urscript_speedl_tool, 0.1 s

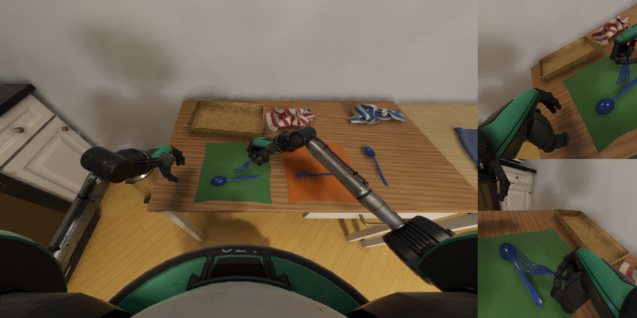R 57 509 349, -25 95 -19, -60 0 80, 0, tips 17 39 106, 19 51 107, 7 44 66, -10 42 59, -21 41 53. L -198 442 269, 17 98 -1, -1 0 -100, 47, tips 15 -16 124, 23 -78 125, 6 -78 125, -10 -40 66, -21 -39 59. Base. Head 0 52. Camera 1377, 0 82 58, 100 0 0

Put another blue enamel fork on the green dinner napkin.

speedl(in_tool([0.078, -0.008, 0.026, -0.13, 0.01, 0.45]), a=5) # right
rq_move(255) # right
set_thumb([0.000, 0.000, 0.000]) # right
set_index([0.000, 0.000, 0.000]) # right
set_middle([0.000, 0.000, 0.000]) # right
set_ring([0.000, 0.000, 0.000]) # right
set_little([0.001, 0.002, -0.012]) # right
speedl(in_tool([0.000, 0.000, 0.000, 0.00, 0.00, 0.00]), a=5) # left
rq_move(131) # left
set_thumb([0.000, 0.000, 0.000]) # left
set_index([0.000, 0.000, 0.000]) # left
set_middle([0.000, 0.000, 0.000]) # left
set_ring([0.000, 0.000, 0.000]) # left
set_little([0.000, 0.000, 0.000]) # left
set_base([0.000, 0.000, 0.00])
set_head([0.00, 0.00])
